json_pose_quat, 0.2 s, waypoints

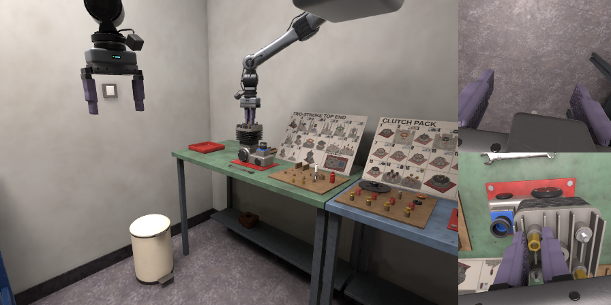R 554 -290 231, 0 0 -100, 99 10 0, 19. L 325 458 361, 0 0 -100, 0 -100 0, 94. Base. Camera -265 686 403, 68 -68 -25, -71 -70 -1
{"right": {"position": [0.554, -0.290, 0.231], "rotation": [0.001, -0.670, -0.743, -0.003], "gripper": 0.019}, "left": {"position": [0.325, 0.458, 0.361], "rotation": [0.000, 1.000, 0.000, 0.000], "gripper": 0.094}, "base": [0.000, 0.000, 0.000]}

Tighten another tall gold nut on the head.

{"right": {"position": [0.554, -0.291, 0.231], "rotation": [0.001, -0.637, -0.771, -0.003], "gripper": 0.000}}
